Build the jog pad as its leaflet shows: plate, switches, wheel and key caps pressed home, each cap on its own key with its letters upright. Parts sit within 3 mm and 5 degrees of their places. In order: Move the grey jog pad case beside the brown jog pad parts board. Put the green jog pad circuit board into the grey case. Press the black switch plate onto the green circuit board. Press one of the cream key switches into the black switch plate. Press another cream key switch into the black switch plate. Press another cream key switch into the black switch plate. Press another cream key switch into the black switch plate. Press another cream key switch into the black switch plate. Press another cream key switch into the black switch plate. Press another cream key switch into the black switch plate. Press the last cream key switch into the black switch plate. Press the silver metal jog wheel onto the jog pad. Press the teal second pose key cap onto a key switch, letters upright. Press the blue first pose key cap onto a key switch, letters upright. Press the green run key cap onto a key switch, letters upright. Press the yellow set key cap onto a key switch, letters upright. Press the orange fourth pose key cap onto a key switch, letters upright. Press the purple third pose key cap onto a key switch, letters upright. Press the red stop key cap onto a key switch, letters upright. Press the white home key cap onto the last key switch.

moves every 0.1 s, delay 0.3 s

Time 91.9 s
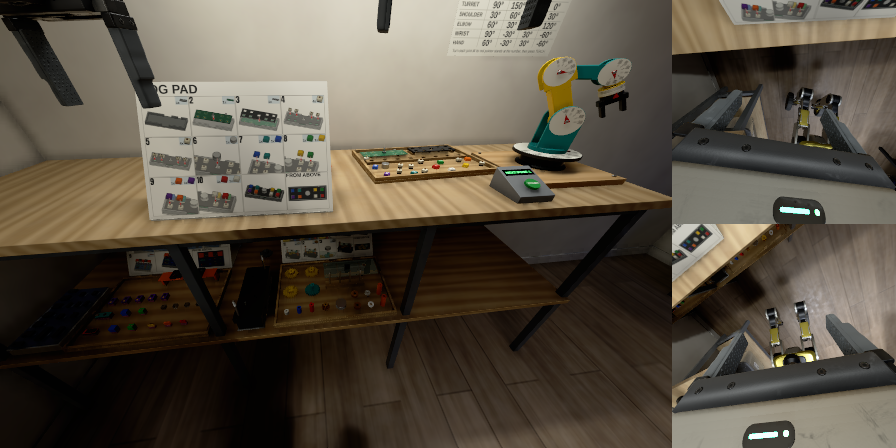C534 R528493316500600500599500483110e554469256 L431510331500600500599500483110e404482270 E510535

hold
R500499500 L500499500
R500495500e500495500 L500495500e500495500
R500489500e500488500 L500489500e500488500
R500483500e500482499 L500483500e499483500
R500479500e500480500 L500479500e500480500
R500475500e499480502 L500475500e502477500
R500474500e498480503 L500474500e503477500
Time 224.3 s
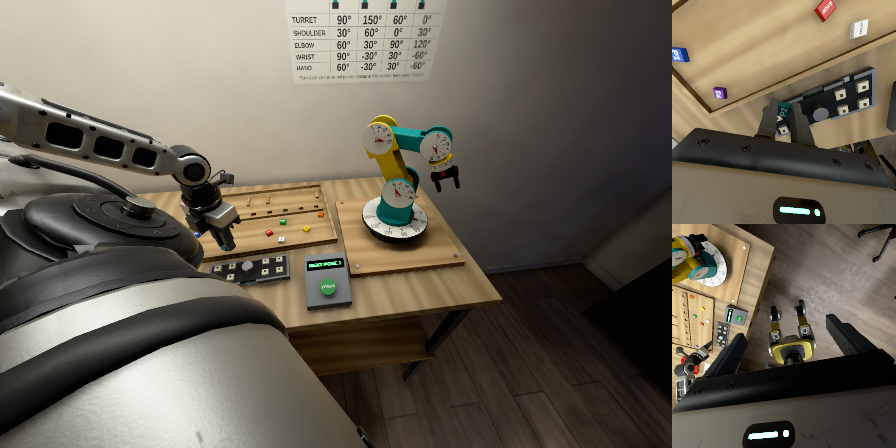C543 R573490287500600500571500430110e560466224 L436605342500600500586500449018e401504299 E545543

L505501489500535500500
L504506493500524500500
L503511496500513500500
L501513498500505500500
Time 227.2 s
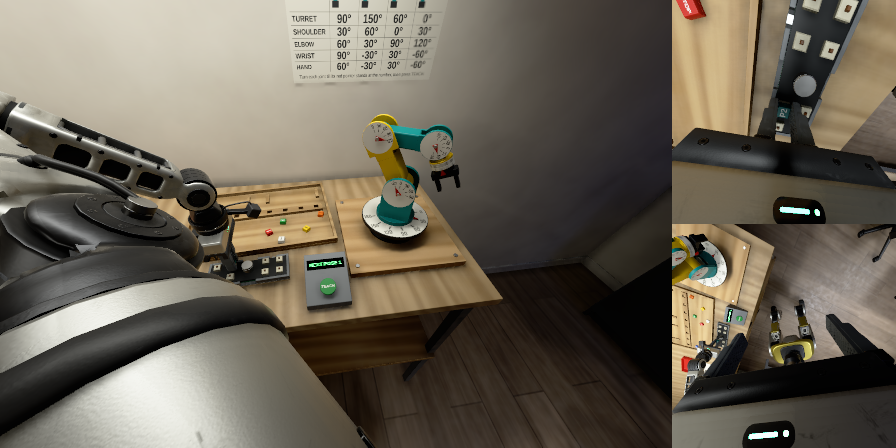C543 R573489287500600500571500430110e560466224 L439613335500600500520500402017e401506301 E545543

hold
hold
hold
L500498500500500500510
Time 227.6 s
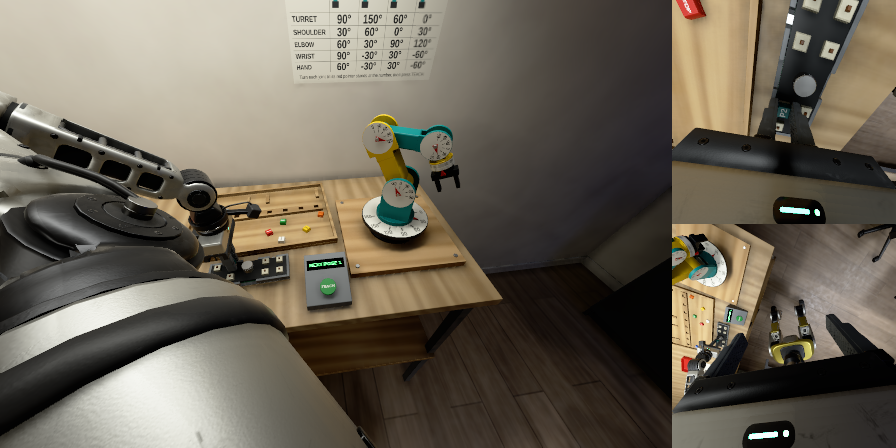C543 R573489288500600500571500430110e560466224 L439613335500600500520500402017e401506301 E545543

L500498500500500500505
hold
hold
hold
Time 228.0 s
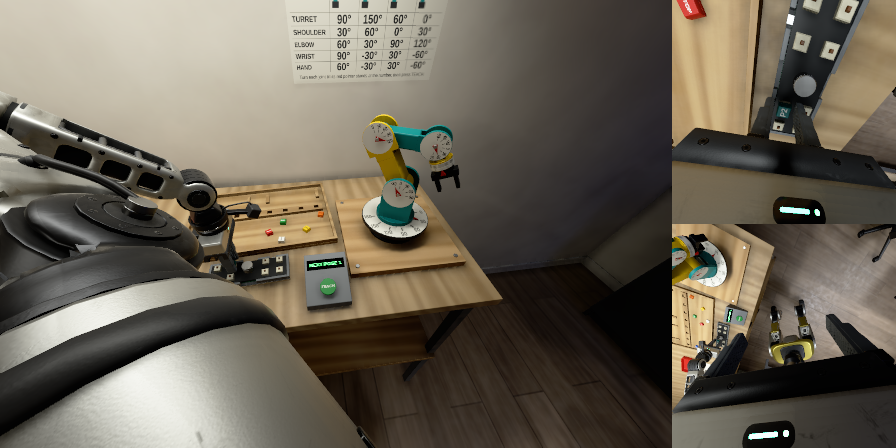C543 R573489288500600500571500430110e560466224 L439613335500600500520500402026e401506301 E545543

L500495499
L500488499
L498483502500501500500
L494482506500502500506
L485488512500506500500
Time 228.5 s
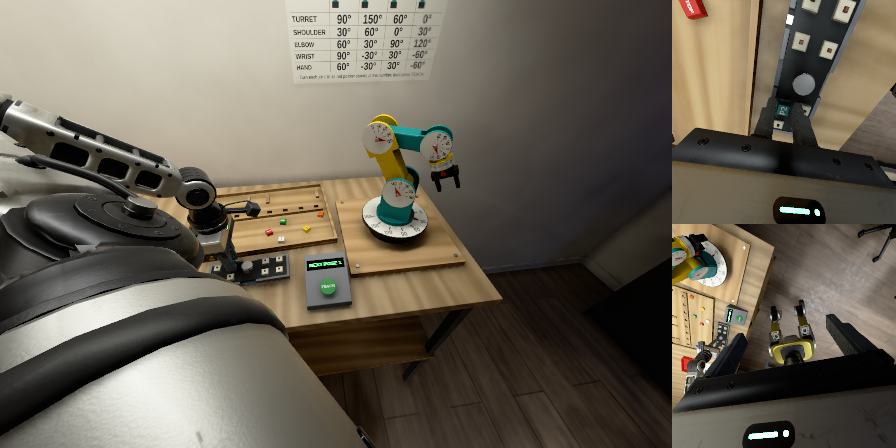C543 R573489288500600500571500430110e560466224 L439611334500600500520500402022e401506300 E545543

L475495520500509500500
L465499528500513500500
L458500535500517500500
L454500538500519500500e495517505
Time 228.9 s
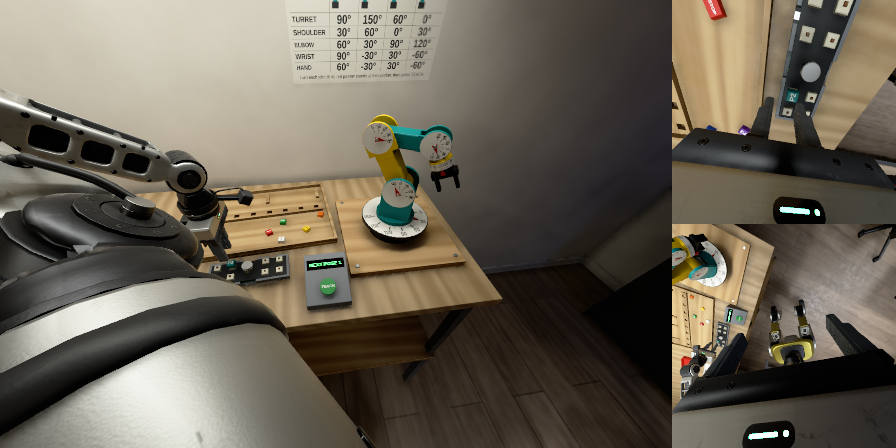C543 R573489288500600500571500430110e560466224 L433605340500600500512500401028e401503296 E545543

L453501538500519500500
L457503535500517500500
L463506530500515501500
L473509521501511501500
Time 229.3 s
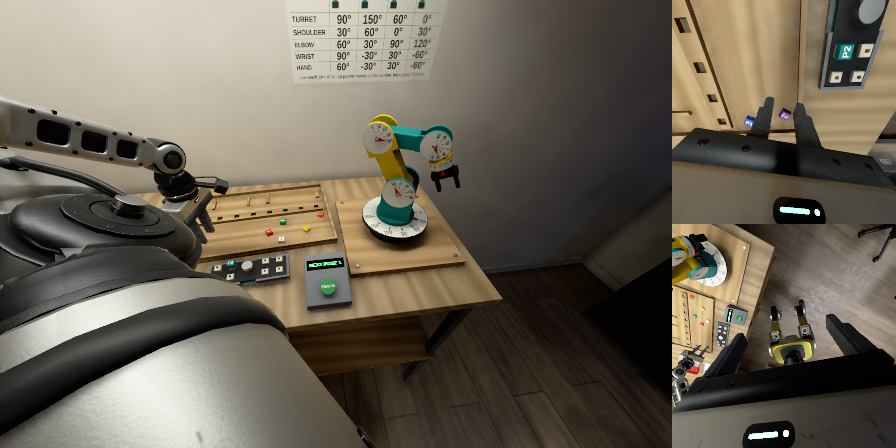C543 R573490288500600500571500430110e560466224 L417605353501600500490500400028e399507297 E545543

L483510513501507501500
L491506507
hold
hold
